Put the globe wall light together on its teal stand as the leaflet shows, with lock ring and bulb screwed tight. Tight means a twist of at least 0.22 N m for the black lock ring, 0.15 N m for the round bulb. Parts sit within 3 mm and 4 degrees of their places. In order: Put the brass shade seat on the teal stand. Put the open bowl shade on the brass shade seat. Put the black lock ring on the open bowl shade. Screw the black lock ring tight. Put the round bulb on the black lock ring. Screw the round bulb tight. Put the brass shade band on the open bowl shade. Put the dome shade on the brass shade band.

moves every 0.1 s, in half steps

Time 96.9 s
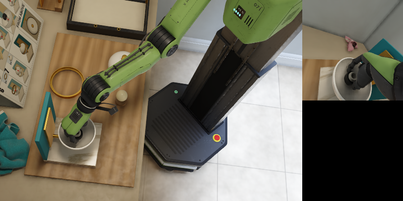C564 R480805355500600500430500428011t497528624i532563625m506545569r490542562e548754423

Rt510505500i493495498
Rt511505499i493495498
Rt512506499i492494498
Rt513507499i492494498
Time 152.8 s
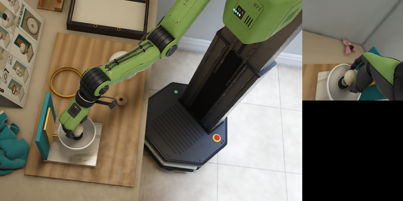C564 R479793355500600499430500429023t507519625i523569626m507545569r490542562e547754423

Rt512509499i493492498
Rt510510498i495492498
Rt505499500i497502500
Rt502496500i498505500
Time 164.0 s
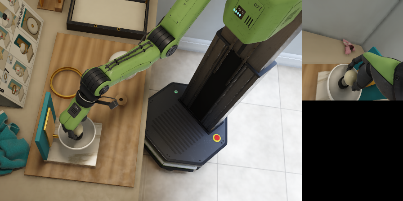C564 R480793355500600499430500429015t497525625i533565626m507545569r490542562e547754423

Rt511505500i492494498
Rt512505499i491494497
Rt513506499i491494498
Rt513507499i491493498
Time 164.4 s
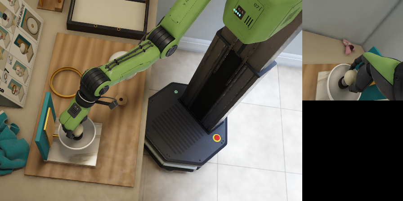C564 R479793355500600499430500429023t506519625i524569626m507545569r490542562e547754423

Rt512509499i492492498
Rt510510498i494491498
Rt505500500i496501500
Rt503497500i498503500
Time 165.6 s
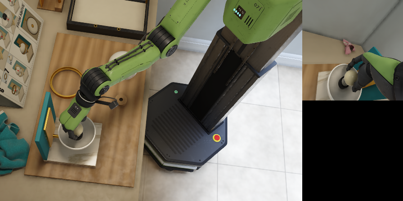C564 R480793355500600499430500429015t495525625i535565625m507545569r490542562e547754423

Rt507511500i493489498
R500500500t509507500i494492498
Rt509506500i493493498
Rt511505500i493493498
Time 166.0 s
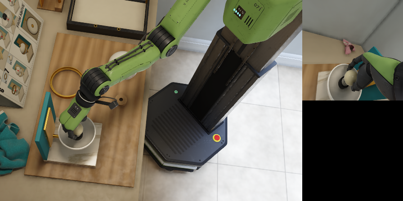C564 R480793355500600499430500429017t498524625i532565625m507545569r490542562e547754423

Rt512506500i492494498
Rt512506499i491494498
Rt513507498i490493497
Rt513508498i491492497
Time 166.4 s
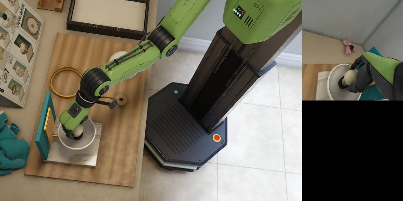C564 R480794355500600499430500429023t508519625i522570625m507545569r490542562e547754423

Rt511509498i493492498
Rt509510498i495491498
Rt503499500i497502500
Rt502495500i499505500
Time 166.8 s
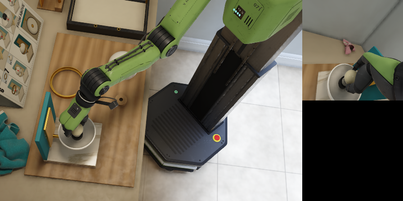C564 R480794355500600499430500429027t514517624i515572625m507545569r490542562e547754423

Rt500496500i502505500
Rt493498500i507502500
Rt485502500i514498500
Rt482507500i518493500
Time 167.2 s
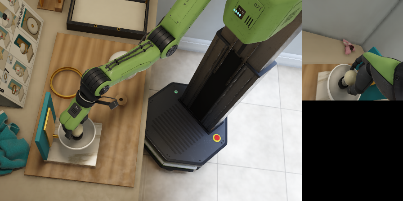C564 R480793355500600499430500429030t504515625i526574625m507545569r490542562e547754423

Rt486509500i513492500
Rt495510500i505491500
Rt503511500i497490499
Rt507511500i494489498
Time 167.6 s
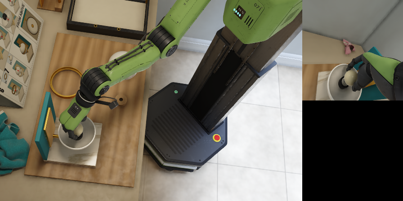C564 R480793355500600499430500429014t496525625i534564626m507545569r490542562e547754423

Rt509507500
R500500500i494492498
Rt510505500i493493498
Rt511505500i492494498
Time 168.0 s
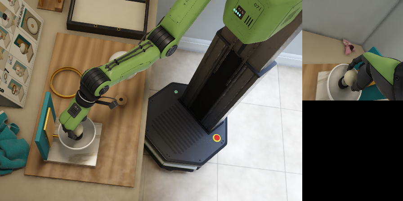C564 R479793355500600499430500429017t499523625i532566626m507545569r490542562e547754423

Rt512505499i491494497
Rt513506499i490494497
Rt513508499i491493498
Rt512509499i492492498
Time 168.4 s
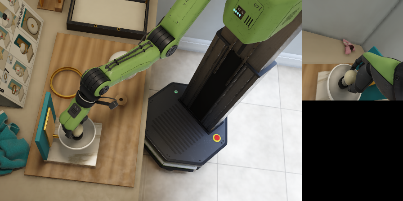C564 R479794355500600499430500429024t509519625i521570626m507545569r490542562e547754423

Rt510510498i494491498
Rt505499500i496501500
Rt502496500i498504500
Rt501496500i500505500
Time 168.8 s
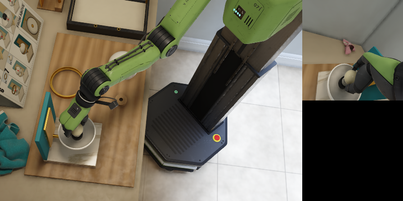C564 R480793355500600499430500429029t515515625i515573626m507545569r490542562e547754423

Rt496497500i504503500
Rt489501500i512499500
Rt482505500i517495500
Rt483509499i516492500
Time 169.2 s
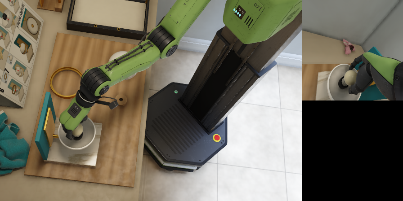C564 R480793355500600499430500429027t500516625i530572626m507545569r490542562e547754423

Rt490509499i508492499
Rt500510500i500490499
Rt507511500i495489498
Rt508510500i494489498
Rt509507500i494492498
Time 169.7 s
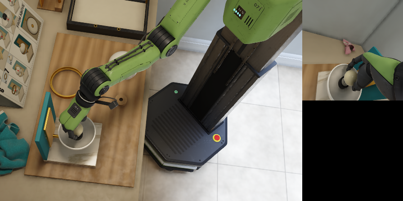C564 R479793355500600499430500429014t496526624i535564625m507545569r490542562e547754423

Rt510506500i493493498
Rt511505500i492494498
Rt512505500i491494498
Rt513506499i490493497
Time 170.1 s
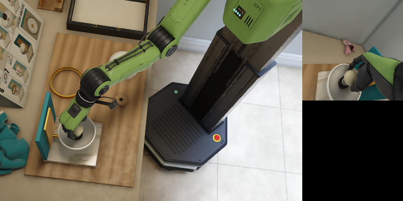C564 R479793355500600499430500429019t501522625i529568626m507545569r490542562e547754423

Rt513507499i490493498
Rt513508498i492492497
Rt511510498i493491498
Rt509510498
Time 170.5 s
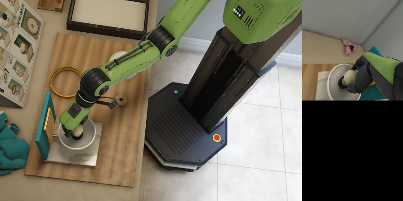C564 R479794355500600499430500429025t512518624i517571625m507545569r490542562e547754423

Rt504498500i498502500
Rt502495500i500505500
Rt499496500i502505500
Rt491499500i508502500
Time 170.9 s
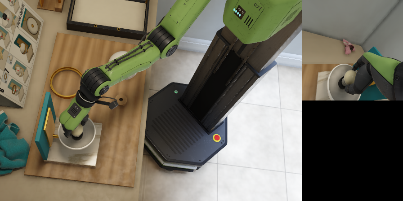C564 R480793355500600499430500429031t515514624i516575625m507545569r490542562e547754423

R500502500t484503500i515497500
Rt482508500i518492500
Rt488509500i512491500
Rt496510500i503491499
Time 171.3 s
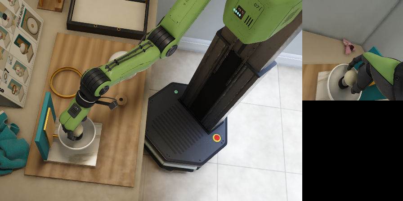C564 R480794355500600499430500429022t495520625i535569626m507545569r490542562e547754423

Rt504511500i496490499
Rt508511500i494489498
Rt509507500i494492498
Rt509506500i494493498
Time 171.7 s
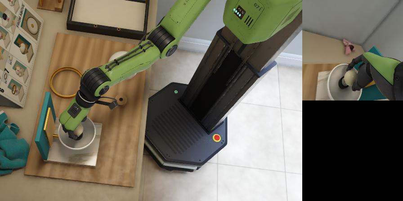C564 R480794355500600499430500429014t496525625i534564625m507545569r490542562e547754423

Rt510505500i493494498
Rt511506500i492494498
Rt512506499i491494497
Rt513507499i491494498
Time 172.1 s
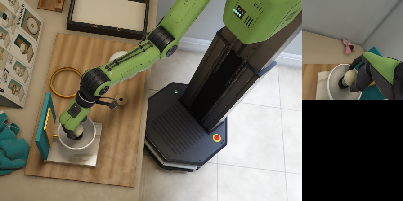C564 R480794355500600499430500429021t502521625i527568626m507545569r490542562e547754423

Rt513508498i491493497
Rt512509498i493492498
Rt510510498i495491498
Rt505499500i496502500
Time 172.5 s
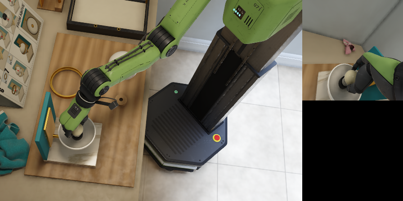C564 R480794355500600499430500429024t512518624i517570625m507545569r490542562e547754423

Rt504496500i498505500
Rt502496500i500505500
Rt496498500i506503500
Rt487501500i513499500
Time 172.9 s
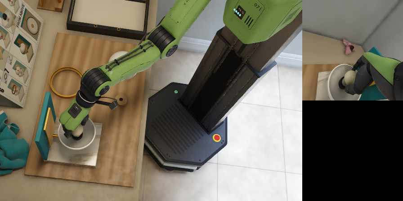C564 R480793355500600499430500429031t514514624i517575625m507545569r490542562e547754423

Rt482506500i518494500
Rt483509500i514492500
Rt492510500i506491500
Rt502511500i499490499
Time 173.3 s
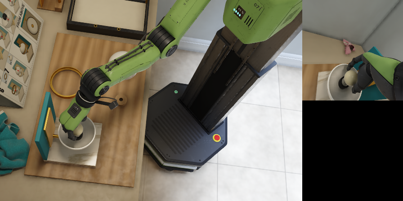C564 R480793355500600499430500429019t494522624i535567626m507545569r490542562e547754423

Rt508511500i495489498
Rt509507500i494491498
Rt509506500
Rt510506500i493493498
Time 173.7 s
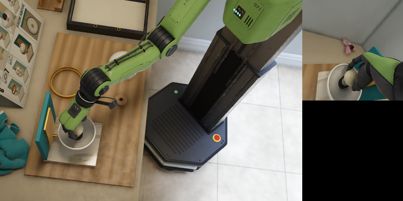C564 R479794355500600499430500429014t497525624i534564625m507545569r490542562e547754423

Rt511505500i492494498
Rt513505500i490495498
Rt515505500i490495498
Rt517506500i491494498
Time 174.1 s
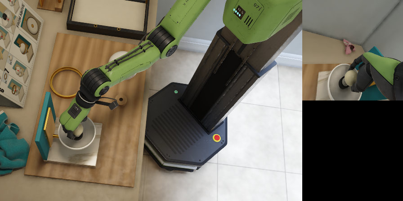C564 R480794355500600499430500428019t500522624i525568626m507545569r490542562e547754423

Rt517507499i492493497
Rt515508499i493492498
Rt511509499i496492498
Rt509505500i498496499
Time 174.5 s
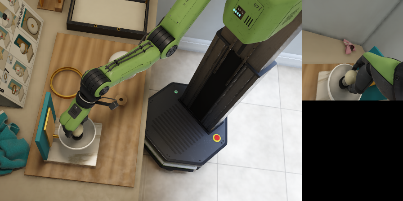C564 R480794355500600500430500428023t507519624i516570626m507545569r490542562e547754423

Rt508497500i499503499
Rt508494501i499506500
Rt505496500i499505500
hold
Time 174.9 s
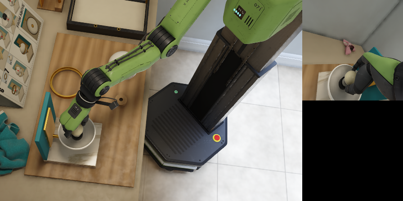C564 R480793355500600499430500429031t515514625i515575625m507545569r490542562e547754423

hold
hold
hold
Rt500502500i500502500m500499503r500499502
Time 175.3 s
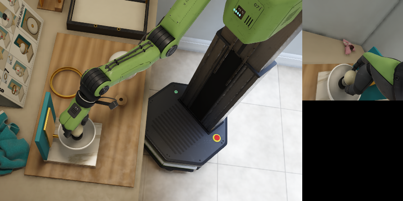C564 R480793355500600499430500429032t515513624i515576625m507545570r490542562e547754423

Rm500499504r500498504
Rt500503500i500498500m500499504
Rt500505500i500495500
Rt500505500
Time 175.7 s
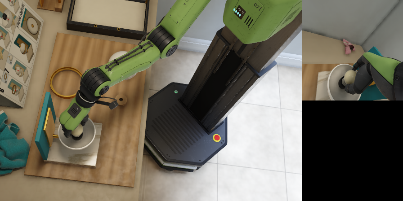C564 R480794355500600499430500429027t515517624i515574625m507543574r490540566e547754423

Rt499500500i500495500
R500500500t499502500i500498500
Rt500513498i501488497m500500498r500500499
Rt502525495i503478494m500500497r500500497
Rt503530492i504473491m500500497
Rm500500497r500500497
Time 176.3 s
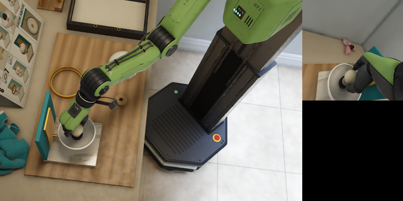C564 R480794355500600500430500429023t515519624i516571625m507543571r490540563e547754423

Rt502529492i503473491m500500497r500500497
Rm500500497
Rm500500497r500500497
hold
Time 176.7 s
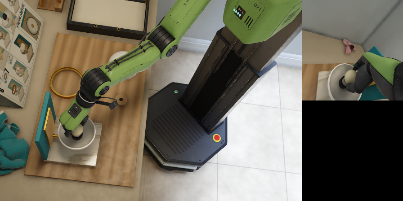C564 R480794355500600500430500429023t515519624i514571625m507544567r490540559e547754423

Rm500500497r500501497
hold
hold
R497496500m500501498r500501499
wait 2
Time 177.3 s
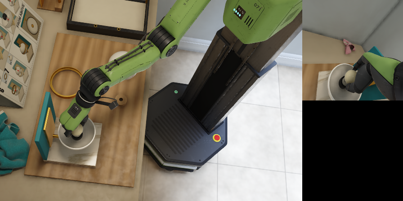C564 R480794355500600500430500429023t515519624i514571625m507544563r490542557e547754423

R497496500499504499500r500501499
R497494500497508497500
R497494500494510497500
R497496500494510497500
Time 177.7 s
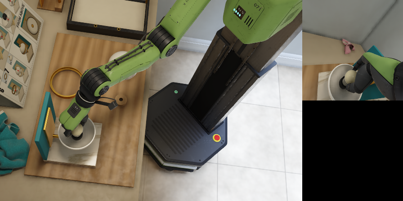C564 R480794355502600498427500431024t513519624i514571625m507545563r490543556e547754423

R497496500493512496500
R496494501496512496500t506529492
R496494501496508496500
R500500500500500500500
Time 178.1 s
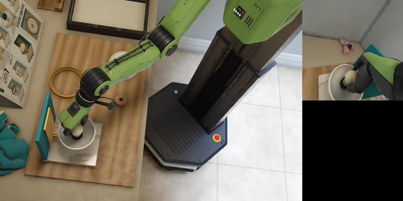C564 R480794355505600495423500436024t511519624i514571625m507545563r490543556e547754423

hold
Rt509530492
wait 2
Rt508528492i504475492
Rt504514498i502488498
Rt500499500i500500501
Rt500498500i500501500
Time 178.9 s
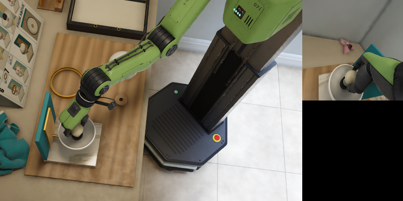C564 R480794355504600495424500435026t511517624i514572626m507545563r490543556e547754423

Rt501498500i500502500
Rt501497500i500503499
Rt502493500i500509500m500499503r500499503
Rt503492500i500509500m500500506r500498506
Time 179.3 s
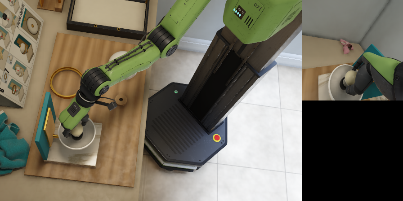C564 R480794355504600495424500435035t512512624i514579625m507544565r490542557e547754423

Rt502496500m500500506r500497506
Rt502500500m499500506r500499506
Rm499499505r500500504
R501488501501498501500r500500503
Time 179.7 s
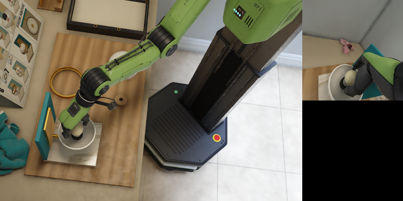C564 R480794355505600495424500435038t515510624i514582625m506543573r490540565e547754423

R503468500503492503500m500500502
R503450497504490504500r500500501
R503444497506488506500
R501450499506488506500
